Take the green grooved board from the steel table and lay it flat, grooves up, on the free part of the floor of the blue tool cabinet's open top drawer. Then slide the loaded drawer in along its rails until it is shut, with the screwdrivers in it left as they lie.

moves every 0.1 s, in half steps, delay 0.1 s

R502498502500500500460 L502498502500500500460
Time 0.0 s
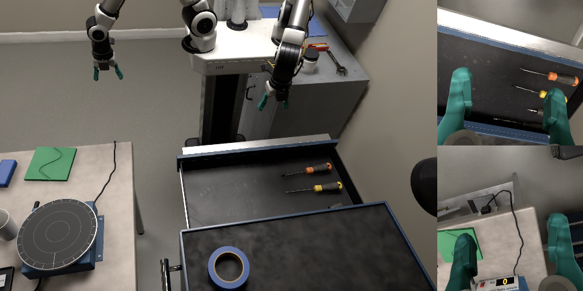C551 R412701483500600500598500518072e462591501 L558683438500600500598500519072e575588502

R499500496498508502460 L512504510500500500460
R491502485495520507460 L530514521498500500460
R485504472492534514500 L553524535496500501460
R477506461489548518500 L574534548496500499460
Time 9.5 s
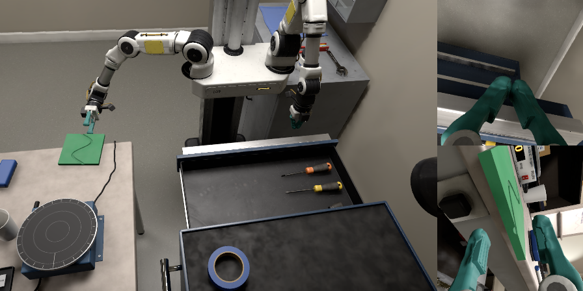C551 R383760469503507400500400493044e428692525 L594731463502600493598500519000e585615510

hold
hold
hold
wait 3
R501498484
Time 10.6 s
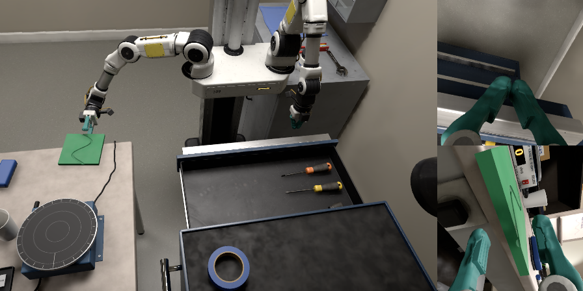C551 R383761462504506400500400494044e428694522 L594731463502600493598500519000e584615510

R501500459
R502498477500500500500
hold
hold
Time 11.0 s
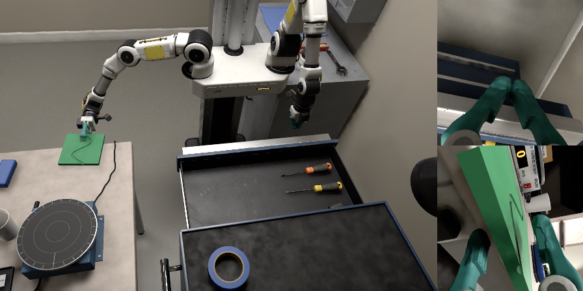C551 R383761455506507400500400493044e427695517 L594732463502600493598500519000e584615510

R500498502500500500460
R500498502500500500460
R502498500500500500460
R502498500500500500460
hold
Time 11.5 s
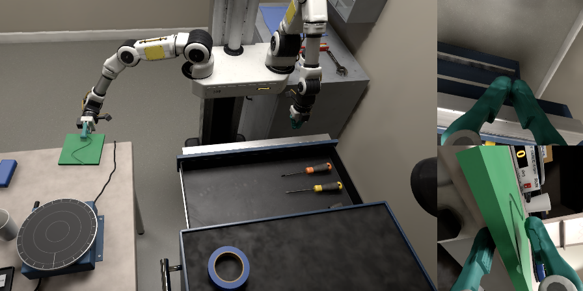C551 R383761455506507400500400493012e427695517 L594732463502600493598500519000e584615510

hold
R502490502
R502476502
R504454499e494452511
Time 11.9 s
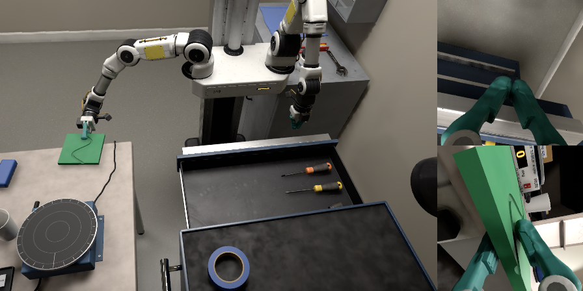C551 R383759455505508400500400492012e427692517 L594732463502600493598500519000e584615510

R508432497e493436519
R512418490
R523416482
R526428477
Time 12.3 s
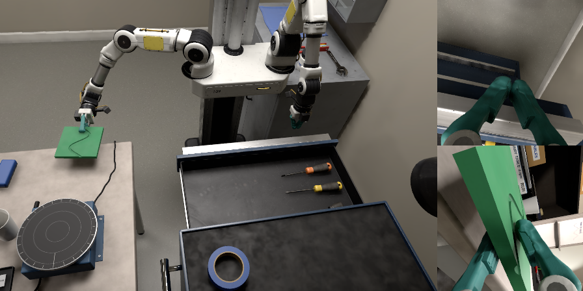C551 R385744453505508400500400492012e426676520 L594732463502600493598500519000e585615509

R523448480
R514468487
R507484495
R504494499
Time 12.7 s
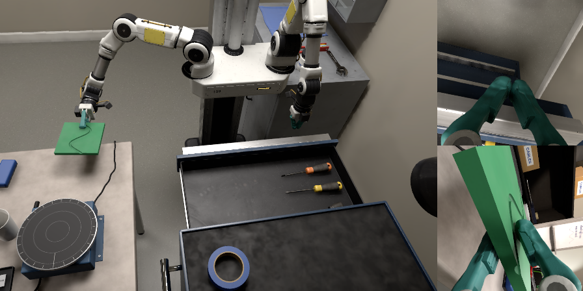C551 R388737450506508400500400492012e427669520 L594732463502600493598500519000e585615510

hold
hold
R516490487
R533480470
R554470452500498502500
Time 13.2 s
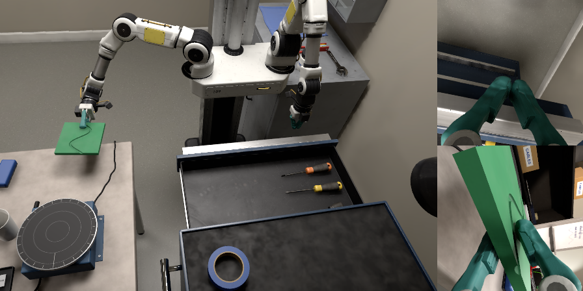C551 R389737449506507400500400493012e427668520 L594731463502600493598500519000e585615510

R568464439502496502500e510456488
R577458431e512456490
R579458431502496500500
R579458431
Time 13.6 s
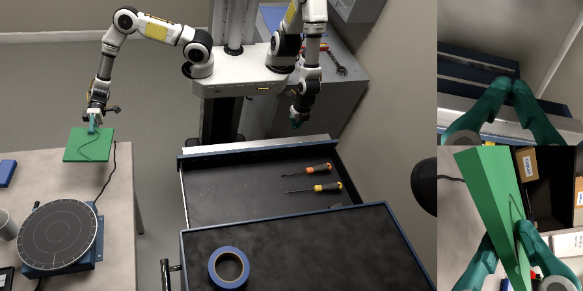C551 R404729435507509401501400491012e430656516 L594732463502600493598500519000e584615510

R577458431500496500500
R581458431502496500500
R581460433
R586462434502498502500e516472475
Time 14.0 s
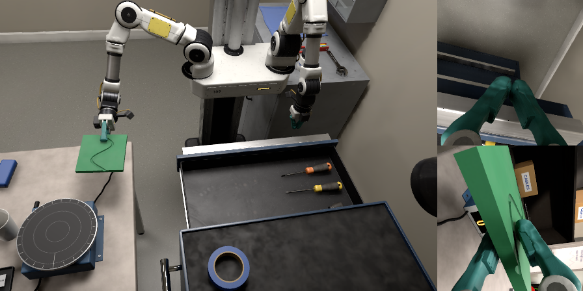C551 R421721421509511401501401489012e434649510 L594732463502600493598500519000e584615510

R587464440502496502500e516474475
R590466445504496501500e517476473
R592470449504496501500
R599474454506496499500
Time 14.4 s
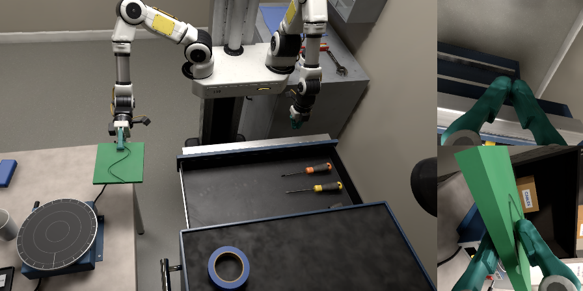C551 R439715408511514402502401486012e437643504 L594732463502600493598500519000e584615510

R602476459506498501500
R605480465506498501500
R608484470506496501500
R610488476508496501500
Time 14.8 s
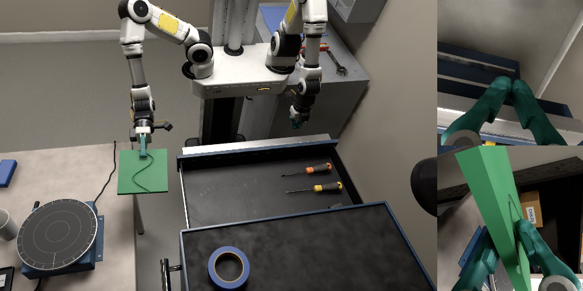C551 R457711400512519402503402482012e442639498 L594732463502600493598500519000e584615510

R611492482511496502500
R612496488511496502500
R613498494511496502500
R613500496511496502500
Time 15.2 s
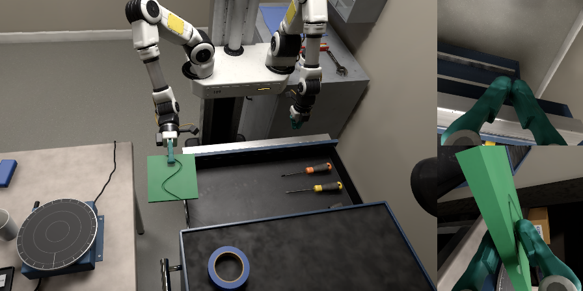C551 R483710395514527405505404474012e454633485 L594732463502600493598500519000e584615510

R613502496511498502500
R613504498510498500500
R611506496513496502500
R606512491515496503500
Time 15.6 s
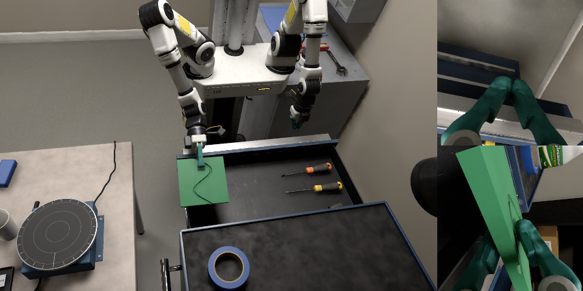C551 R507711394516535408506406466012e466632475 L595732463502600493598500519000e584615510

R601524484517498503500
R586544472521498502500
R571560463525498504500
R547556465523498504500
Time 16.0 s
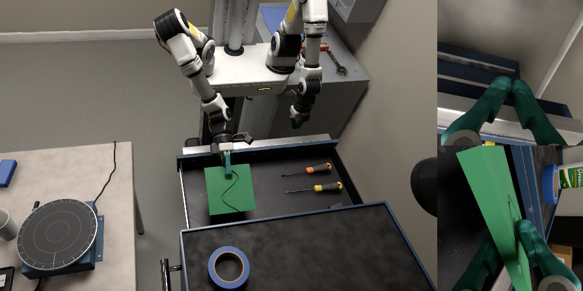C551 R527719389516548414510412453011e477637463 L595732463502600493598500519000e584615510

R528544475517500503500
R510522488508500501500
hold
hold
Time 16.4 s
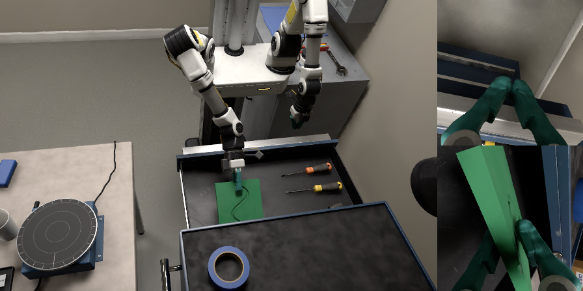C551 R533727384515557419512418444011e481641459 L595732463502600493598500519000e584615510

hold
hold
hold
R498498500
R496498501
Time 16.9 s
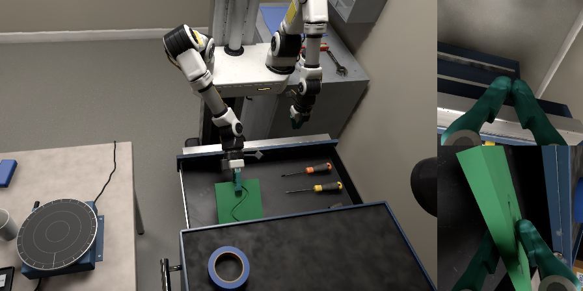C551 R532727384515557419511418444011e481641459 L595732463502600493598500519000e584615510

hold
hold
hold
R503506495
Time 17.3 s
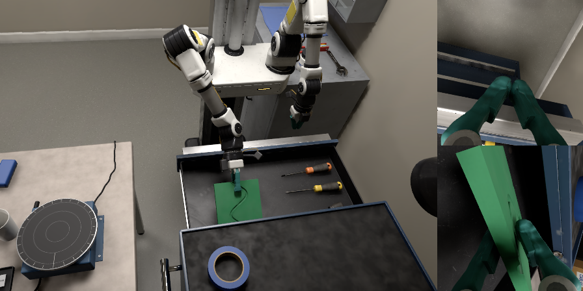C551 R532727384515557419511418444011e481641459 L595732463502600493598500519000e584615510

R504514489500502500500
R505520485
R505520485
R503520491500500498500
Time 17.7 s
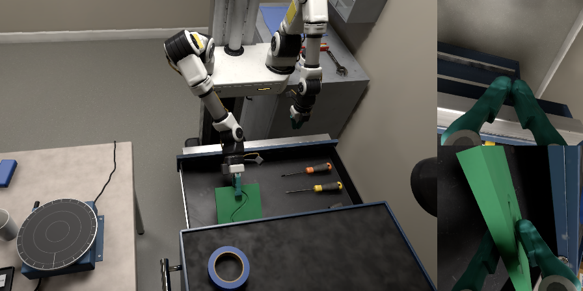C551 R533731380514557419511418444011e482645456 L595732463502600493598500519000e584615510

R502522500
R500522502
R500522502502500502521
R498516502
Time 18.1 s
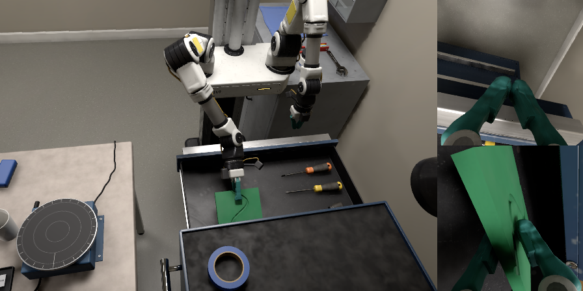C551 R533736380515557419510418444012e482649454 L595732463502600493598500519000e584615510

hold
hold
R500498502
R500508502
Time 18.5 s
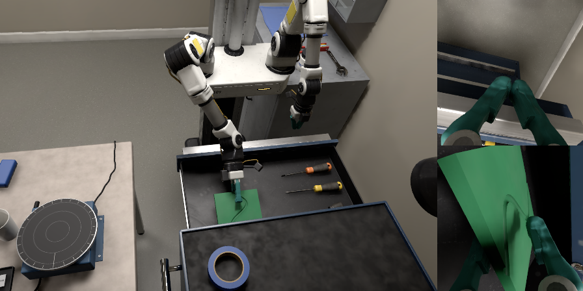C551 R533737380515557419511418444033e482650454 L595732463502600493598500519000e584615510

R500520502
R499526504
R499522508502500500500
R497512517504500499500
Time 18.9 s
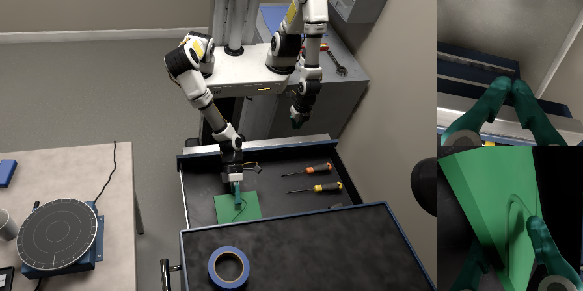C551 R533742380515558420511418443033e482653452 L595732463502600493598500519000e584615510

R496504523508500501500
R495500527515500503500
R495502527523500504500
R495504529530500507500
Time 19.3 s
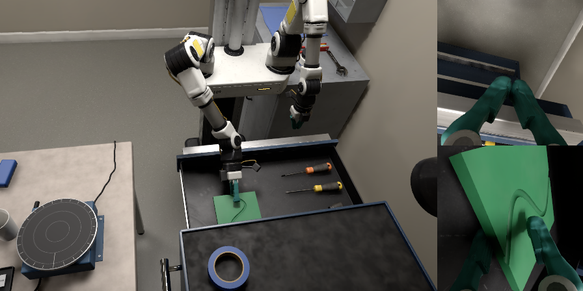C551 R532743385514564425512423437033e482651453 L595732463502600493598500519000e584615510

R495504531534500506500
R497502527529500505500
R498496521521500502500
R498472521508500501500
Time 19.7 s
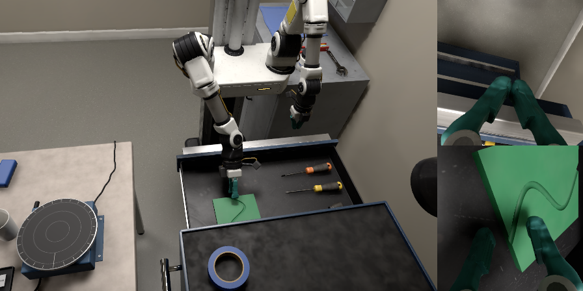C551 R531744390511580440514439422033e489643457 L595732463502600493598500519000e584615510

R496446525496500499500
R493420532487500498500e482444548
R493404538484500499500e483436562
R493398540483500497500
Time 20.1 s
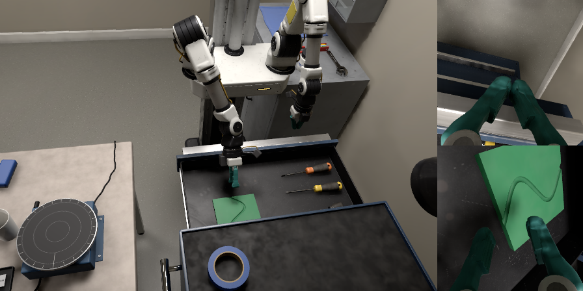C551 R530729397512575435514434426033e487631467 L595732463502600493598500519000e584615510

R493402538483500497500
R494414534486500499500
R495432527487500498500
R497460515
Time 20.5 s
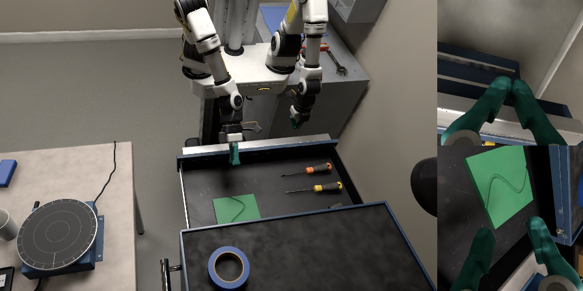C551 R529713403513569428513427433033e487621480 L595732463502600493598500519000e584615510

hold
hold
hold
hold
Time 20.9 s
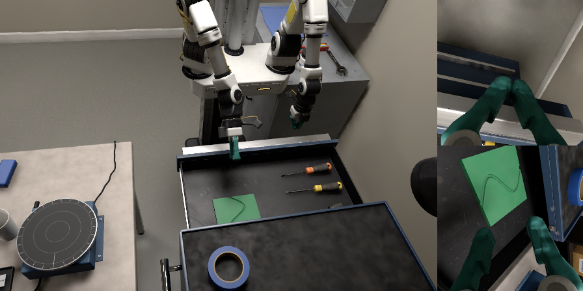C551 R528710404514567427512426434033e488618485 L595732463502600493598500519000e584615510

hold
R501496504
R503496504
hold
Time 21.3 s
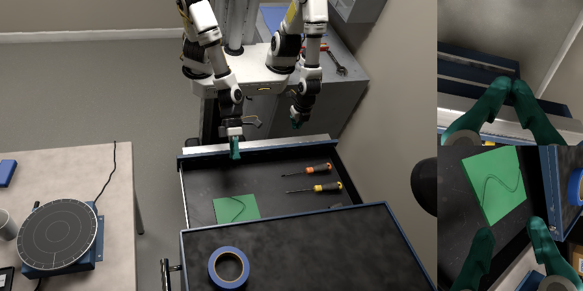C551 R529709404514567427512426434033e489618486 L595732463502600493598500519000e584615510

hold
R498498502
hold
L501502496
L503508483
L505512471
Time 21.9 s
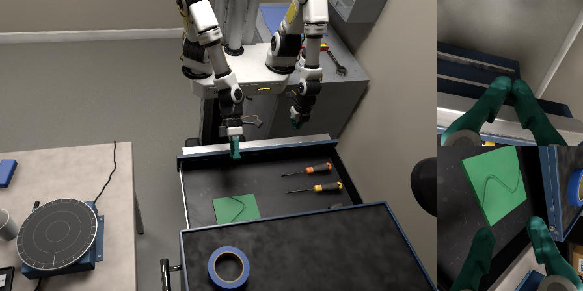C551 R529709404514567427512426434033e489618486 L595733461502600493598500519000e585616508

L506512464498502500500
L505510462
L506504466496500501500
L506500464494500499500
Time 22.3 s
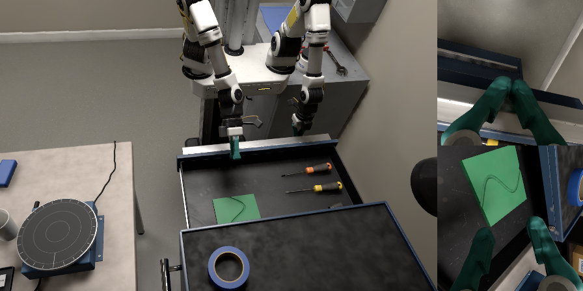C551 R529709404514567427512426434033e489618486 L596735454501600493598500518000e586618502

L508498456487500498500
L511498437483500497500
L515498416477500496500
L518498397471500495500
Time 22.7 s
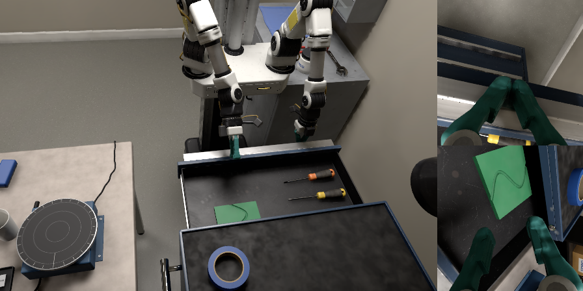C551 R529709405514567427512426434033e489618486 L598735444503599484598500518000e587620498

L520498387468500493500
L520498385466500494500
L520498385466500494500
L520498387466500494500
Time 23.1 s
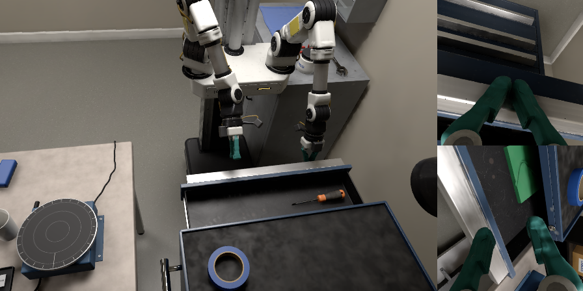C551 R529709404514567427512426434033e489618486 L603736417507591460598500518000e589628487

L520498387466500494500
L519498393469500495500
L517498403471500495500
L514498420477500496500
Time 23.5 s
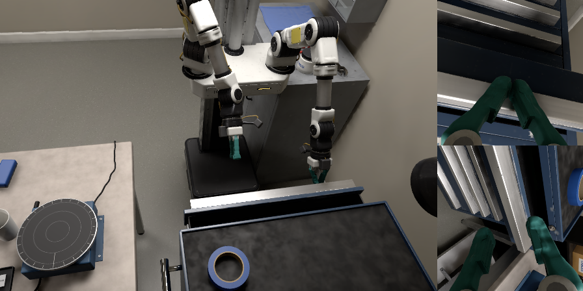C551 R529709404514567427512426434033e489618486 L607736394510580441598501518000e592637478

L510496441483500497500
L508496456489500498500
L506496466494500499500
L505496471
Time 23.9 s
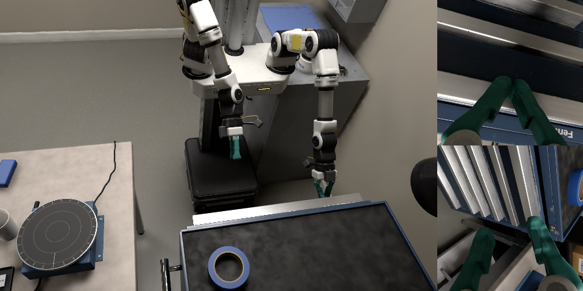C551 R529709404514567427512426434033e489618486 L609736383512575434598501518000e593643474

L505496473
L504498479
L501500494
hold
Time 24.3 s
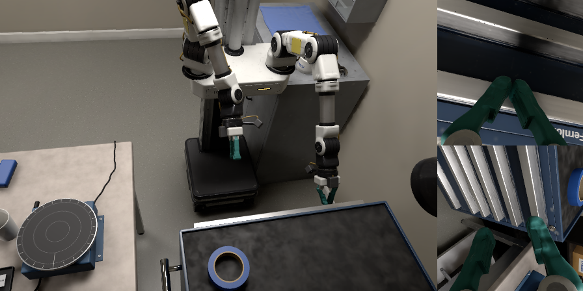C551 R529709404514567427512426434033e489618486 L610736379512574434598501518000e593646472

hold
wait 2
L498498500
hold
hold
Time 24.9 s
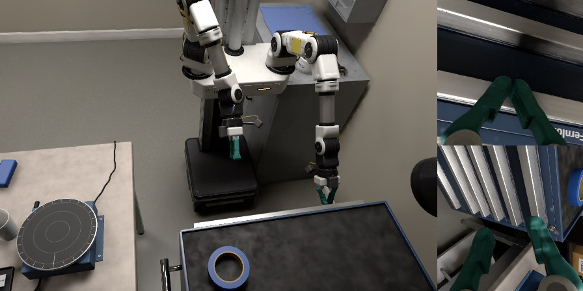C551 R529709404514567427512426434033e489618486 L610736379512574434598501518000e593646472

hold
L495498519
L493496540500500500540
L489490563500500500540
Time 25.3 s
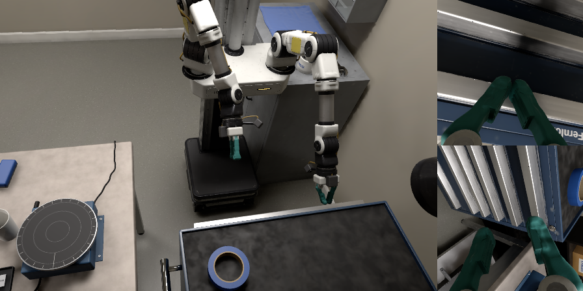C551 R529709404514567427512426434033e489618486 L609736382512574434598501518000e593643474

L486486580500500500540
L483482588500500500540
L483480588500500500540
L486484570502500500540
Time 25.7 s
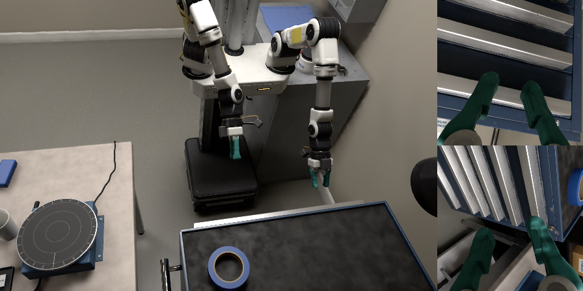C551 R529709404514567427512426434033e489618486 L606732397512574434598501518037e593635480

L491488550502500500530
L497494527
hold
L500500502
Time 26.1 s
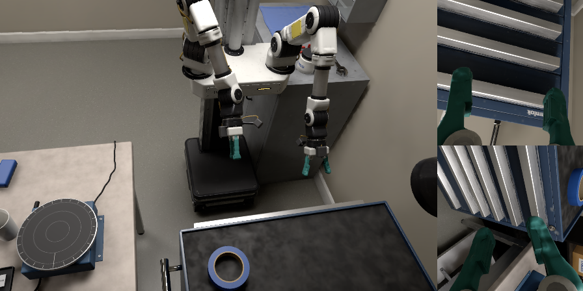C551 R529709404514567427512426434033e489618486 L605731406512574434598500518072e592629486

hold
hold
hold
hold
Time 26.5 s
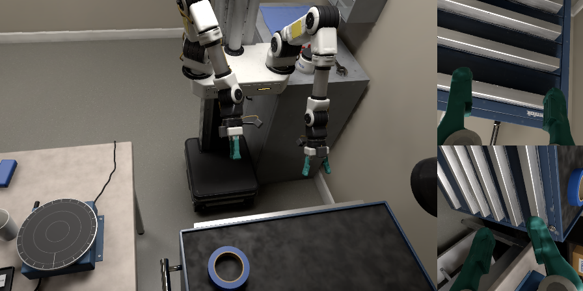C551 R529709404514567427512426434033e489618486 L605731406512574434598500518072e592629486

hold
hold
hold
hold
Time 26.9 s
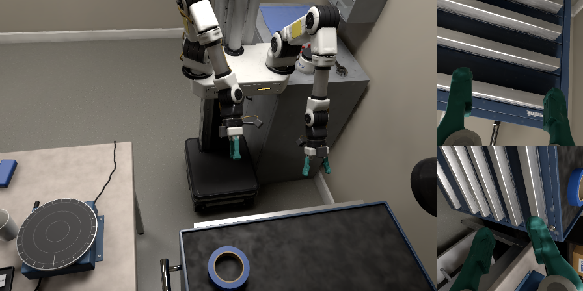C551 R529709404514567427512426434033e489618486 L605731406512574434598500518072e592629486

done
